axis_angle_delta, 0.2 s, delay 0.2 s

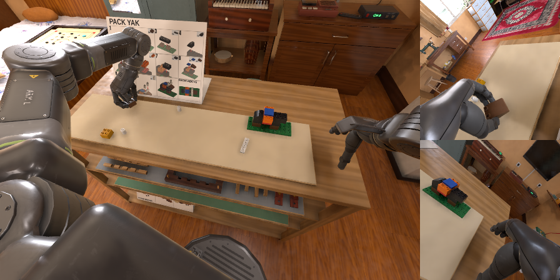R 501 -137 111, 0 0 -100, 97 24 0, 96, tips 15 -12 123, 21 106 124, 4 106 125, -13 107 122, -28 104 102. L 417 585 67, 0 0 -100, 96 -29 0, 26, tips 15 -27 124, 23 -68 125, 6 -67 125, -10 -42 57, -22 -41 52. Base. Head 28 50. Camera 97 38 532, 51 30 -81, 47 -88 -3

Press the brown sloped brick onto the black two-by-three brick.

right position: 0.0 0.0 0.0; thumb: 0.0 0.0 0.0
left position: 2.7 -8.8 1.0; rotation: 0.00 0.00 -1.00 23.9; gripper: 1.1; thumb: 0.2 -2.8 -1.0; index: -0.2 1.4 -0.4; middle: 0.0 1.4 -0.5; ring: -0.1 -0.1 -0.1; little: 0.0 -0.1 -0.1
base: 0.0 0.0 0.0
